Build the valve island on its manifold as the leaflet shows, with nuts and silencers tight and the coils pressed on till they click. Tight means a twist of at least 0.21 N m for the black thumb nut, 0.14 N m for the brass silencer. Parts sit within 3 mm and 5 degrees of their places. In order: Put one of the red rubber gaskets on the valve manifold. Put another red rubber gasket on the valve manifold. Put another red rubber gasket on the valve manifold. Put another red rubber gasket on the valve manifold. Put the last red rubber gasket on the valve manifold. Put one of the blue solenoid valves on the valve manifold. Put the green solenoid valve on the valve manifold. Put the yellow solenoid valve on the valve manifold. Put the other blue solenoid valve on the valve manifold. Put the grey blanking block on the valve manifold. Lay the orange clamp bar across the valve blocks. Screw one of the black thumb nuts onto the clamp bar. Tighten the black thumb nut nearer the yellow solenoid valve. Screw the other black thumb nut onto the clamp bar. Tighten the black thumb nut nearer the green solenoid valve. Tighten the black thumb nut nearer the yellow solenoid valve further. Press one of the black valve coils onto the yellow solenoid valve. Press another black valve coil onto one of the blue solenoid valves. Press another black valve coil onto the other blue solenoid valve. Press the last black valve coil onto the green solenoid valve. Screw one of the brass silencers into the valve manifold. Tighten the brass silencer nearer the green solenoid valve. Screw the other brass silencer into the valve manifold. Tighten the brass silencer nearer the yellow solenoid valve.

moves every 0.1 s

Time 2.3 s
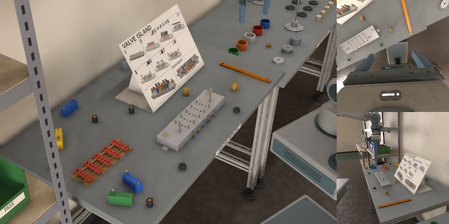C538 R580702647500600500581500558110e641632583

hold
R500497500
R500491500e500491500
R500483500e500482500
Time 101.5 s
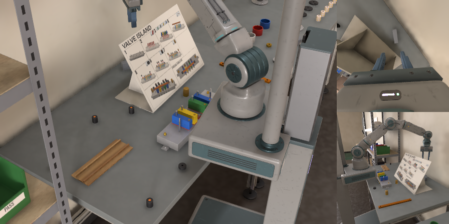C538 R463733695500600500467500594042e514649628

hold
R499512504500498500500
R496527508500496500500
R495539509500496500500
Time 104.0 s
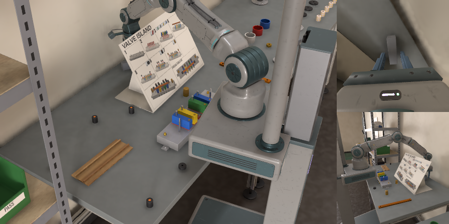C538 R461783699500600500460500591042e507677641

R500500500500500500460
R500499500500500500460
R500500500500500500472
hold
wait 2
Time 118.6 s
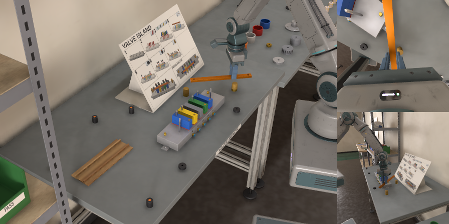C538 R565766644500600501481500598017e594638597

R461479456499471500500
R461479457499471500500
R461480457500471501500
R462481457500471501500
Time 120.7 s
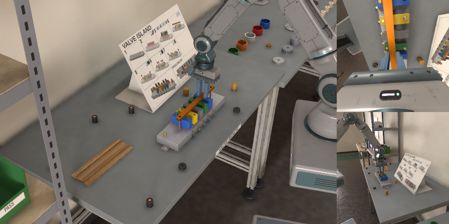C538 R534765610500600500417500555017e583636585

R500512500
R500512500
R501512500
R500507500
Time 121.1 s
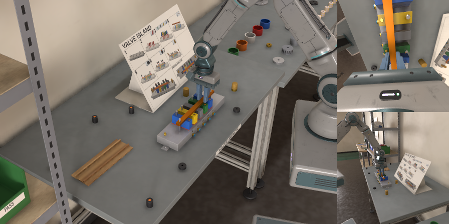C538 R534770610500600500417500555018e580639587

R500502500
hold
hold
R500502500500500500510
R500502500500500500508
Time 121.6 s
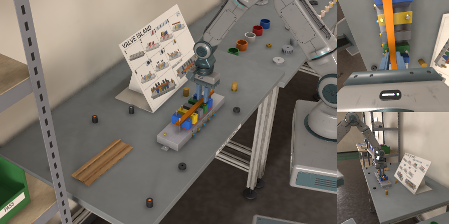C538 R534770610500600500417500555028e580639587

hold
hold
hold
hold
R499492496500498500500
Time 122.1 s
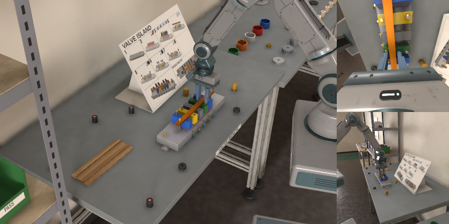C538 R534770610500600500417500555025e580640587

R497485490500496500500
R493485474500491500500
R489491457500486500521
R485497445500481500500
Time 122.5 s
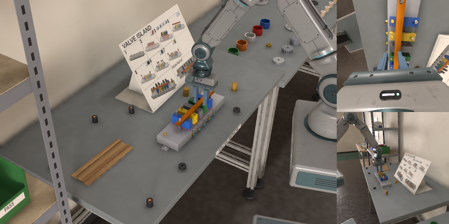C538 R531765599500600500410500544027e581636581

R483499439500479500500
R483500437500478500500
R483500437500478500500
R483501437500478500500
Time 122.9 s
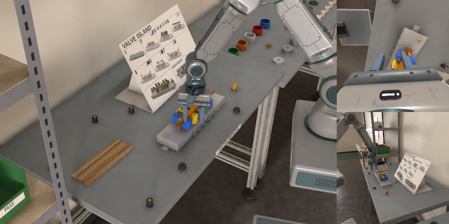C538 R523765569500600500400500509046e575635570

R483501437500479500500e484503470
R483503438500479500500e484506471
R485507441500480500500e483510474
R488519454500484500500e479517480
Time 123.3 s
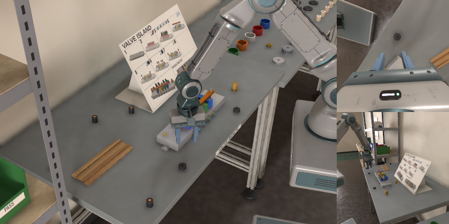C538 R516767544500600500402500479046e568637558

R491529468499489500500e476522484
R495532483499494500500e478522490
R498526494
R500516499
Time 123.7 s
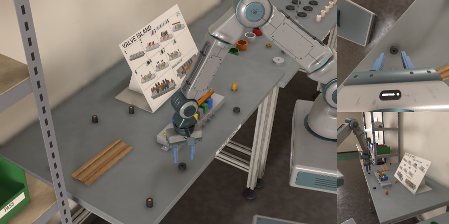C538 R514779537500600500404500472046e559646553

R500507500
R500503500
hold
hold
hold
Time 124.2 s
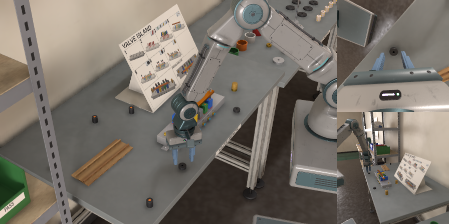C538 R514781537500600500404500472046e558647553

R499505499
R498511499500499500500
R498515499
R499515500
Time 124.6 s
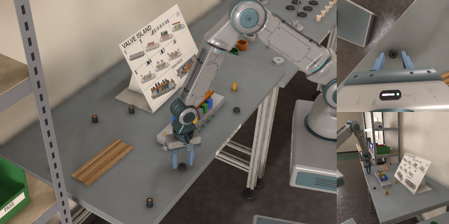C538 R514785537500600500404500471046e556650552

R500509500
R500504500
hold
hold
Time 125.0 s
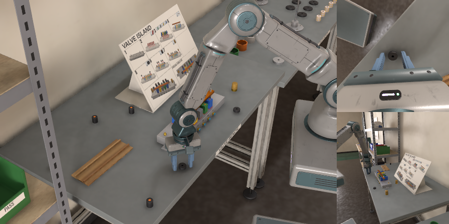C538 R513787537500600500404500471046e555652552

R500500500500500500460
R500500500500500500460
R500500500500500500460
R500500500500500500490
R500500500500500500490
R500500500500500500490
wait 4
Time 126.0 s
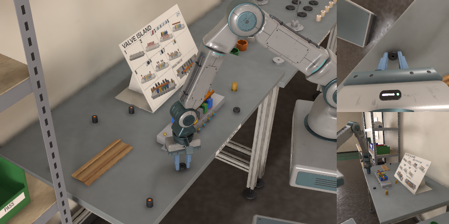C538 R513787537500600500404500471027e554652552

R500490503500498500500
R500479508500494500500
R500470523500482500500
R499466537500469500500
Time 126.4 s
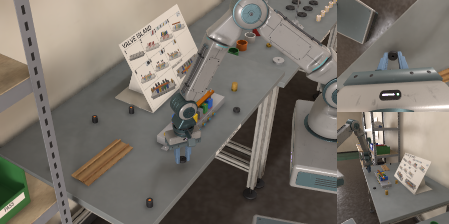C538 R513780541500600500409500459027e559647557

R498464548500461500500
R498464552500457500500
R498464552500456499500
R498467550500457499500
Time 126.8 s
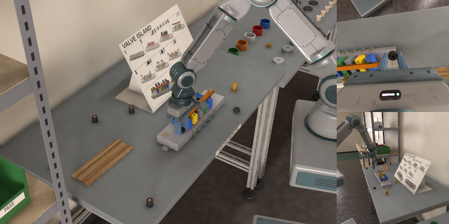C538 R512764562500600500449500414027e571642578

R499476541500464500500
R499488530500474500500
R499501516500485500500
R499510506
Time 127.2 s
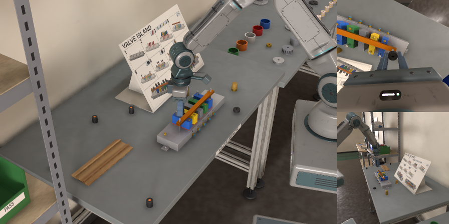C538 R512758576500600500487500401027e578642588

R500509501500499500500
R500505500
R500502500
R500502500
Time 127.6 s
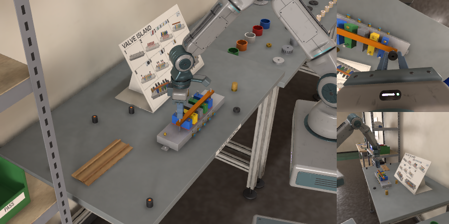C538 R512761576500600500488500401027e577644589

hold
hold
hold
R499500500
R498501499
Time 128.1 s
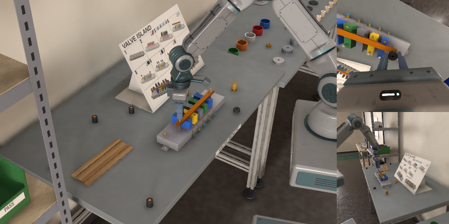C538 R512761576500600500488500401027e576644589

R498502499
R499504500
R500505500
R501507500
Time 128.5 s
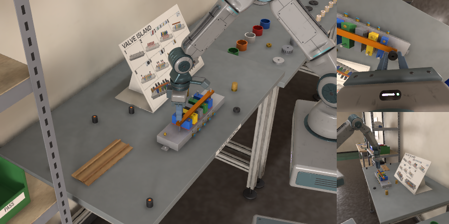C538 R511763576500600500488500401027e575645589

R501509500
R500511500
hold
R500502500
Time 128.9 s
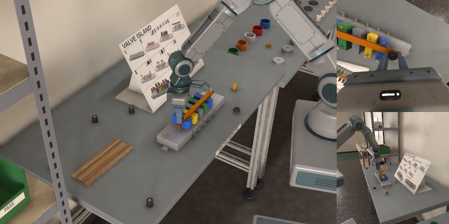C538 R511766576500600500488500401027e574647589

hold
hold
R500501499500524500500
R500502499500548500500
R500502499500558500500
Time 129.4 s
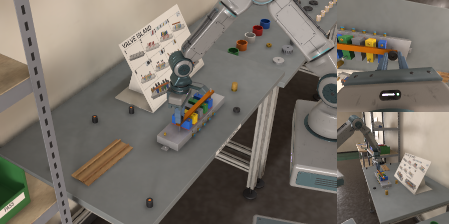C538 R511766576500600500455500410027e573645586

R500501499500558500500
R499501499500558500500e492493474
R499501499500558500500
R499501499500559500500
